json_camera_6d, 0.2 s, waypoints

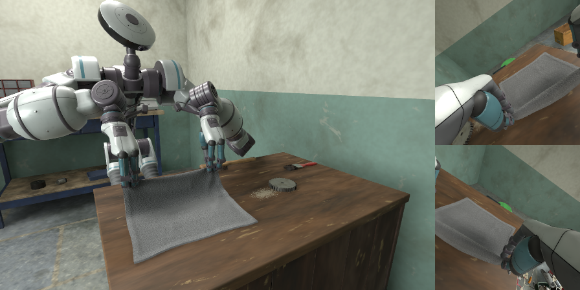R -251 103 682, -2 95 30, 45 28 -85, 0, tips 22 47 154, 32 64 155, 6 64 154. L -22 70 802, -2 95 30, -44 -28 85, 0, tips 22 -44 154, 30 -64 155, 6 -62 154. Camera 369, 0 -97 -25
{"right": {"position": [-0.251, 0.103, 0.682], "rotation": [0.891, -0.121, 0.437, 0.453, 0.276, -0.848], "gripper": 0.000, "thumb": [0.022, 0.047, 0.154], "index": [0.032, 0.064, 0.155], "middle": [0.006, 0.064, 0.154]}, "left": {"position": [-0.022, 0.070, 0.802], "rotation": [-0.896, 0.112, -0.431, -0.444, -0.279, 0.851], "gripper": 0.000, "thumb": [0.022, -0.044, 0.154], "index": [0.030, -0.064, 0.155], "middle": [0.006, -0.062, 0.154]}}

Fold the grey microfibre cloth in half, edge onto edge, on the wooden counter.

{"right": {"position": [-0.231, 0.096, 0.640], "rotation": [0.887, -0.120, 0.445, 0.456, 0.369, -0.810], "gripper": 0.000, "thumb": [0.025, 0.082, 0.139], "index": [0.028, 0.042, 0.145], "middle": [0.007, 0.055, 0.149]}, "left": {"position": [-0.003, 0.063, 0.758], "rotation": [-0.895, 0.116, -0.430, -0.441, -0.370, 0.818], "gripper": 0.000, "thumb": [0.026, -0.080, 0.139], "index": [0.029, -0.042, 0.145], "middle": [0.007, -0.052, 0.149]}}
